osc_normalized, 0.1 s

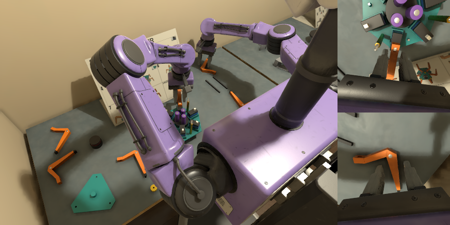R 645 -322 29, -1 0 -100, 84 54 -1, 43. L 443 -9 109, 1 0 -100, 52 86 1, 26. Base. Camera -47 360 745, 54 -35 -77, -56 -83 -2

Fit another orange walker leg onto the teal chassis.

[-0.002, 0.000, -0.014, 0.000, 0.000, 0.000, 0.07, -0.002, 0.000, 0.082, 0.000, 0.000, 0.000, 0.44, 0.000, 0.000, 0.000]
